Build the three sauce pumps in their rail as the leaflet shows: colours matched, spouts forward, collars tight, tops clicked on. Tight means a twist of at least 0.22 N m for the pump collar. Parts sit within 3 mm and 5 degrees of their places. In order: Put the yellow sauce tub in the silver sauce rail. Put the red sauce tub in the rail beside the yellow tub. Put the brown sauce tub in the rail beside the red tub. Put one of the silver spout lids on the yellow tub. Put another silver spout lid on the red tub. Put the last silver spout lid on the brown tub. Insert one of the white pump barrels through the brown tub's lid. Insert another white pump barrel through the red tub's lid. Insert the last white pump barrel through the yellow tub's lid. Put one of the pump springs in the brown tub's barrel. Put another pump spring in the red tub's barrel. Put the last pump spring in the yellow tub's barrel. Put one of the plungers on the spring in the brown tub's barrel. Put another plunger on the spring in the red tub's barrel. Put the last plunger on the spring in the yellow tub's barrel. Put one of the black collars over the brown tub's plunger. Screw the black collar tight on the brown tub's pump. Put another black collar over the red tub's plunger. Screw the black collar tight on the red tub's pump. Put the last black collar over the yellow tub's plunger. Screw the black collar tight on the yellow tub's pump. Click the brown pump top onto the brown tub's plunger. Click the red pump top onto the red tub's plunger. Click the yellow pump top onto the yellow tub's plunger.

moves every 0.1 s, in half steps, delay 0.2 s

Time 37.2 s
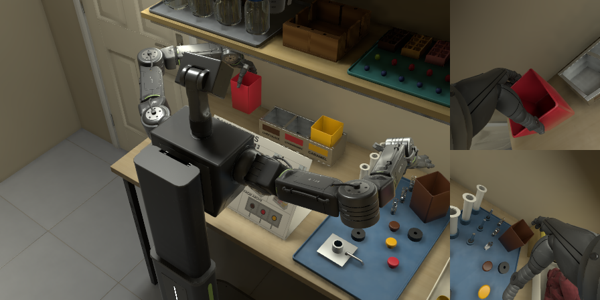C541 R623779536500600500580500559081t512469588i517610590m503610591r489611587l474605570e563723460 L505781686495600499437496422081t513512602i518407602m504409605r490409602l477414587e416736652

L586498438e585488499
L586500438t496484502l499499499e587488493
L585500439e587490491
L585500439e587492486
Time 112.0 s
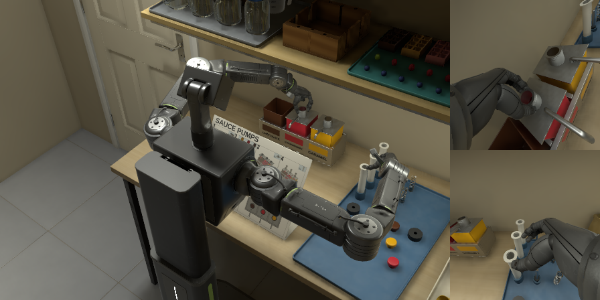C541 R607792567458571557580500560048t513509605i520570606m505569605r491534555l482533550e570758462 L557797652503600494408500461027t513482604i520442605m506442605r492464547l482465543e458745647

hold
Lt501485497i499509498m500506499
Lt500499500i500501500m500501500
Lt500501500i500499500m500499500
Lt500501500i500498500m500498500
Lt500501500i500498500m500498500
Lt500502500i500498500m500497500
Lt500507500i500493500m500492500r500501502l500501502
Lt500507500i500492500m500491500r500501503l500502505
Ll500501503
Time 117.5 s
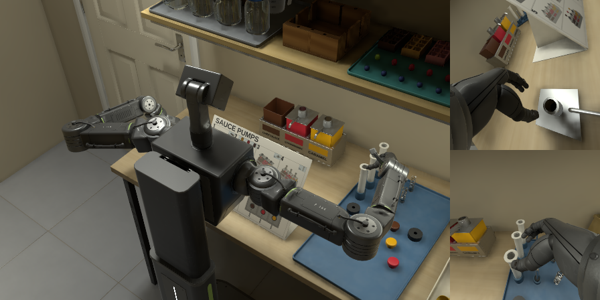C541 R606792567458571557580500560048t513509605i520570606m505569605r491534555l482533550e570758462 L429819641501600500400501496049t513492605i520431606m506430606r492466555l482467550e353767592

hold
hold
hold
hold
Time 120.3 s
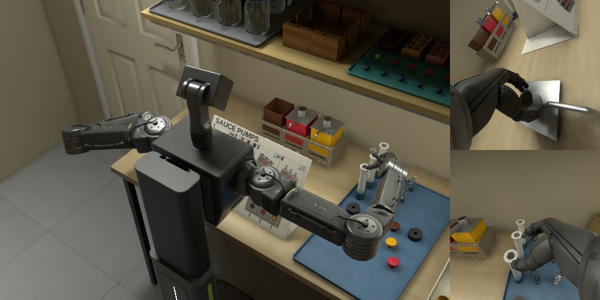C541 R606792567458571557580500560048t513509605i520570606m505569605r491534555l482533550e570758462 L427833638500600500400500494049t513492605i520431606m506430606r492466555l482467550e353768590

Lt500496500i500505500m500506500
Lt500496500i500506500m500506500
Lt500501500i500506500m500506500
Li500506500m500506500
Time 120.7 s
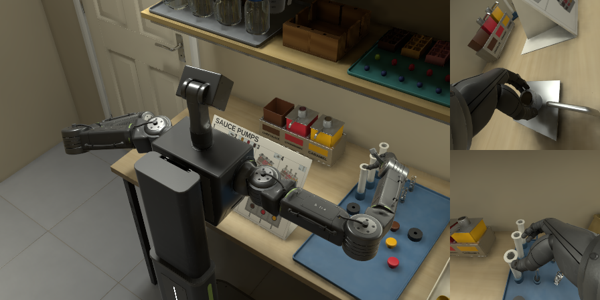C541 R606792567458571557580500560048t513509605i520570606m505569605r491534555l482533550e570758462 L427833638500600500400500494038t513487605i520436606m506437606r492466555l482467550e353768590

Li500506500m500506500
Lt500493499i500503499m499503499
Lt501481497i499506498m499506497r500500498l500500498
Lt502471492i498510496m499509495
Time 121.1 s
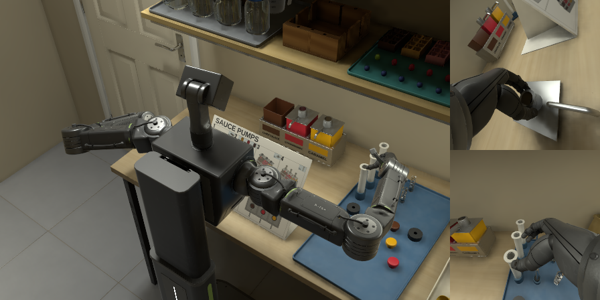C541 R607792567458571557580500560048t513509605i520570606m505569605r491534555l482533550e570758462 L428833638500600500400500494032t513488605i520443606m506443606r492466555l482467550e353768590

Lt502472492i498512496m500511495r500500497l501500498
Lt502472492i498514496m500514495l501499498
Lt502473492i498515496m500514494r500500498
L500496500r500500498l500500498
L499482498r500500498l500500498
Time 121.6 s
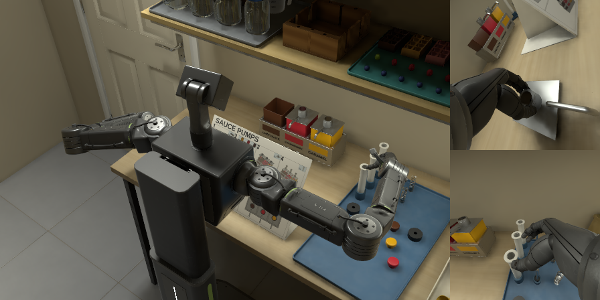C541 R606792567458571557580500560048t513509605i520570606m505569605r491534555l482533550e570758462 L427833638500600500400500494028t513484604i520443605m505443605r492466552l483466547e353768590

L501462502
L508444514r500500498l500500498
L518434531
L535436551499504498500
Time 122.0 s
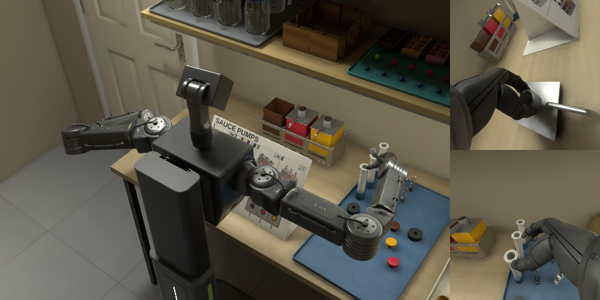C541 R606792567458571557580500560048t513509605i520570606m505569605r491534555l482533550e570758462 L428830638500600500400500494028t512484605i519443605m506444605r492466550l482466545e353768589

L548444569499506498500m499513495r499499499l500499499e522494589
L556454581500506500500e535490607
L562460582502506499500e542486607
L569458571e545478601
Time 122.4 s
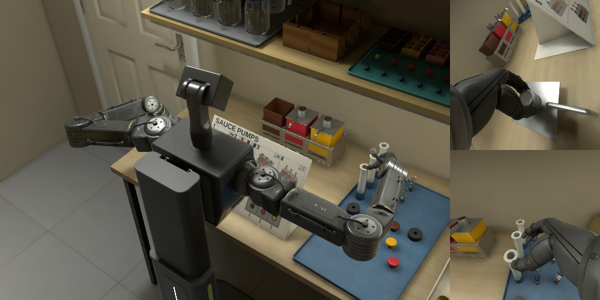C541 R606792567458571557580500560048t513509605i520570606m505569605r491534555l482533550e570758462 L434820647501600499400500496028t512484605i519444605m505444605r492466548l482466544e355766598

L576456558r500499499e548474595
L585450543502498499500
L593448532502494499500
L596448522502492499500
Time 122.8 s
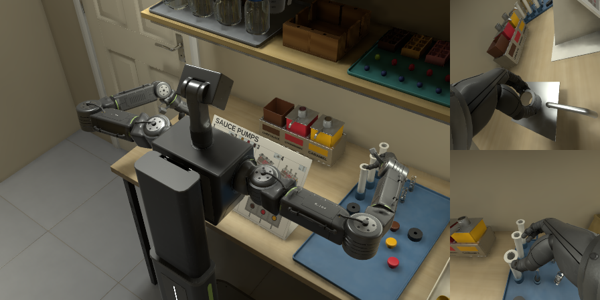C541 R606792567458571557580500560048t513509605i520570606m505569605r491534555l482533550e570758462 L445813659500600499400500498028t512484605i519444605m505444605r491465547l482465543e362763616

L595448521502492499500
L595450521500492500500
L595448521502492499500
L597448520502492499500
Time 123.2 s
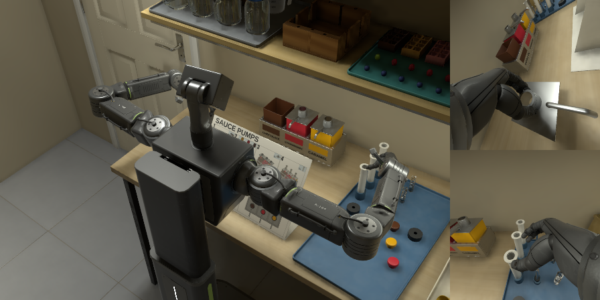C541 R607792567458571557580500560048t513509605i520570606m505569605r491534555l482533550e570758462 L462804664500600500400500494028t512484605i519444605m505444605r491465547l482465543e371758629

L599446519502492499500
L598446521502492499500
L595448523e585458546
L597456520499496498500e589458541
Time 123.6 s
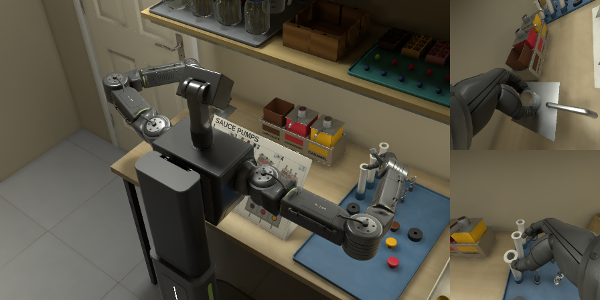C541 R607792567458571557580500560048t513509605i520570606m505569605r491534555l482533550e570758462 L478796668500600500401500490028t512484605i519444605m505444605r491465547l482465543e384751640

L600466516
L606480507500502500500
L609492504500506500500
L610500503500508500500
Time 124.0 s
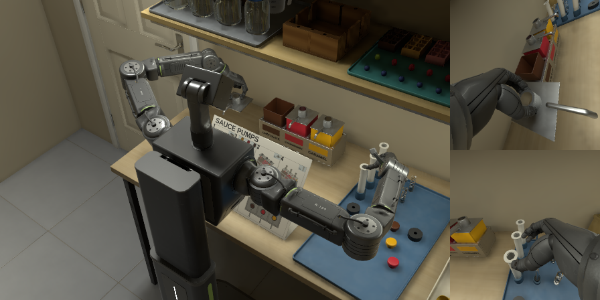C541 R607792567458571557580500560048t513509605i520570606m505569605r491534555l482533550e570758462 L495789671500600499401500488028t512484605i519444605m505444605r491465547l482465543e399745647

L610502503499508498500
L610504503499508498500e616496513
L609506501500508500500t501472491r500499500
L598510498500508500500
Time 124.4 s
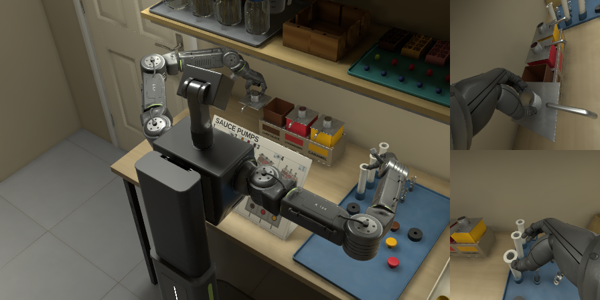C541 R607792567458571557580500560048t513509605i520570606m505569605r491534555l482533550e570758462 L514789672499600498400499492028t512484605i519444605m505444605r491465547l482465543e417742652

L587514493
L567514491
L546512492502502499500
L524506493
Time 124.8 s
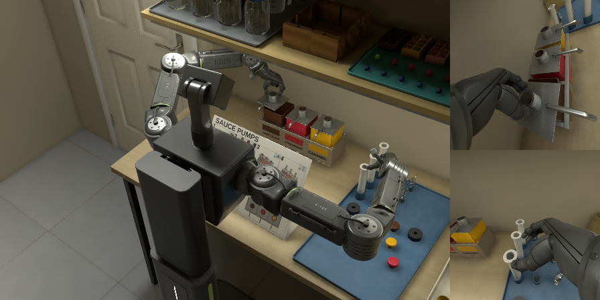C541 R607792567458571557580500560048t513509605i520570606m505569605r491534555l482533550e569758462 L531791671498600497400498496028t511484604i519444605m505443605r492464547l482465543e435743653

hold
hold
hold
hold
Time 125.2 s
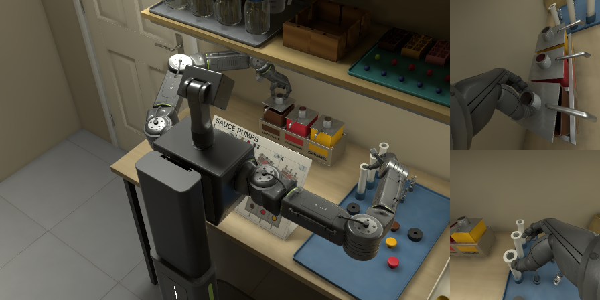C541 R607792567458571557580500560048t513509605i520570606m505569605r491534555l482533550e569758462 L536793670499600497400498497028t511484604i519444605m505443605r492464547l482465543e442744652

hold
L496498500
hold
L495498499
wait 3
L496498500497498499500
L495500499496496498500
L495502499496494498500
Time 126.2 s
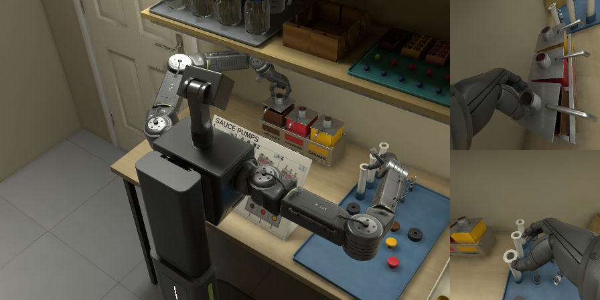C541 R607792567458571557580500560048t513509605i520570606m505569605r491534555l482533550e569758462 L536793670499600498400499497028t511484604i519444605m505443605r492464547l482465543e441744652

L495502499496492498500
L494502497495492499500
L495502496495492499500
L496500498
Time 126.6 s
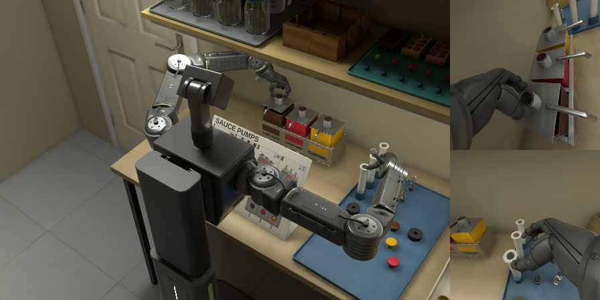C541 R607792567458571557580500560048t513509605i520570606m505569605r491534555l482533550e569758462 L536793670500600496400500494028t511484604i519444605m505443605r492464547l482465543e441744652

hold
hold
Lt504473491
L496500498498498501500
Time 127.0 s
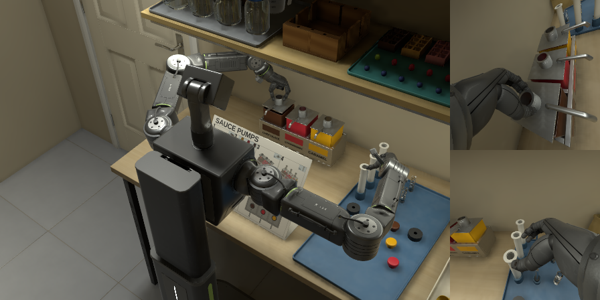C541 R607792567458571557580500560048t513509605i520570606m505569605r491534555l482533550e569758462 L536794670501600493400500490028t511484604i519444605m505443605r492464547l482465543e440745652

L496502498497496499500
L496504498
L496504500
L496504500
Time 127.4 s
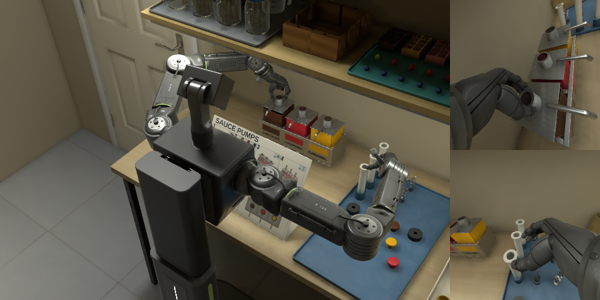C541 R607792567458571557580500560048t513509605i520570606m505569605r491534555l482533550e569758462 L536794670501600492401500489028t512484604i519444605m505443605r492464547l482465543e440745652

hold
L496504500
L496506500e506498499
L496508500498500501500t502473492m500513495
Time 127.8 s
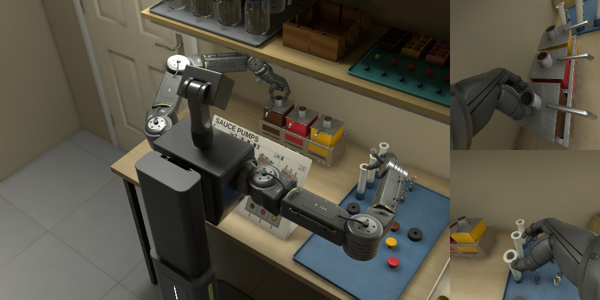C541 R607792567458571557580500560048t513509605i520570606m505569605r491534555l482533550e569758462 L535795670501600492401500488028t512484604i519444605m505443605r492464547l482465543e440745652

L497506499
L497506502
L497508502
L497506499
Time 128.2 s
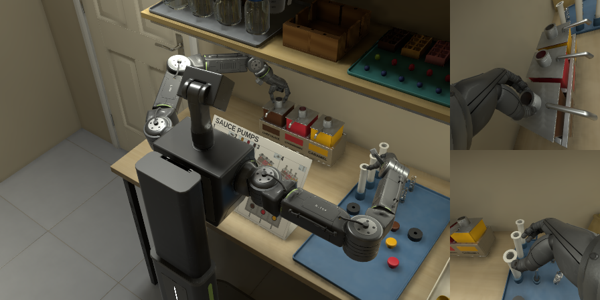C541 R607792566458571557580500560048t513509605i520570606m505569605r491534555l482533550e569759462 L535796670501600491401499488028t512484604i519444606m505443605r492464547l482465543e440745652

L497498499
hold
hold
hold
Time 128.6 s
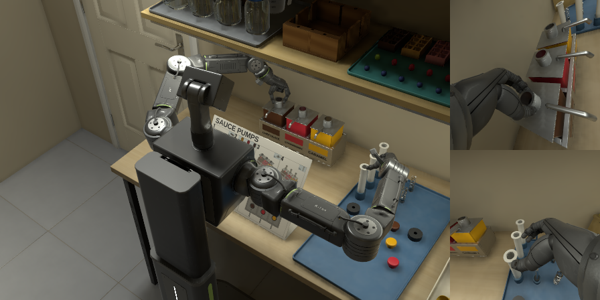C541 R607792566458571557580500560048t513509605i520570606m505569605r491534555l482533550e569759462 L535797670501600491401500488028t512484604i519444606m505443605r492464547l482465543e440745652

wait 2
Lt501479495i499511497m500510497
Lt500493499i500504499m500503499
Lt500501500i500499500m500499500
Lt500501500i499498500
Lt500501500i499498500m500498500
Lt500501500i500498500m500498500
Lt500504500i500493500m500493500r500501501l500500501
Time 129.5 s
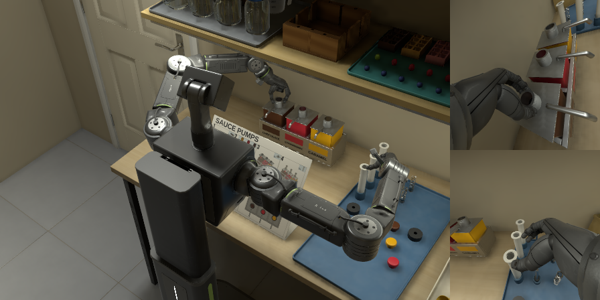C541 R607792567458571557580500560048t513509605i520570606m505569605r491534555l482533550e569759462 L535797670501600491401500488032t512487604i519441606m505441606r492464547l482465543e440745652

Lt500508500i500489500m500489500r500501504l500501503
Lt501505500r500501503l500501502
Lt501502500r500501506l500501504
Lr500501504
Lt500499500i501500500r500501504l501501503
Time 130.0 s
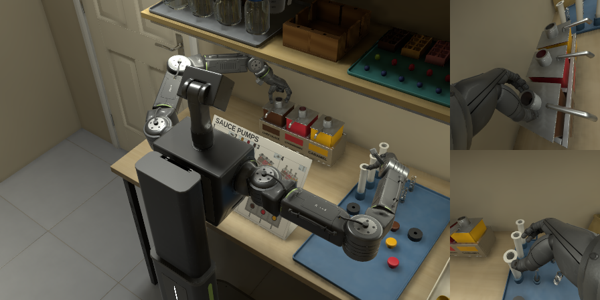C541 R607792567458571557580500560048t513509605i520570606m505569605r491534555l482533550e569759462 L535797670501600491401499488048t512492605i519432606m505431606r492465550l482466545e440745652

Lr500500502l501501502
hold
Ll500500501
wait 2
L493482500504498500500
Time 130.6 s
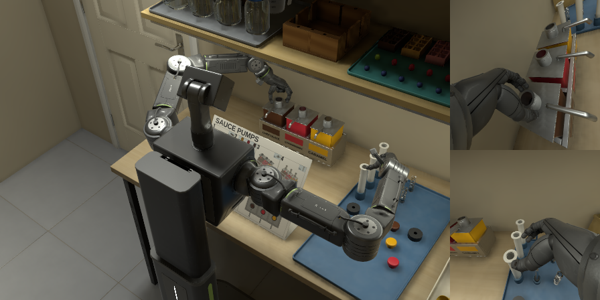C541 R607792567458571557580500560048t513509605i520570606m505569605r491534555l482533550e569759462 L535797670501600491401499488049t513492604i520430606m505430606r492466555l482468550e440745652

L491464501509496499500
L481444507509492499500
L469438511506490499500
L450446525497486495500
L434462534486482492500
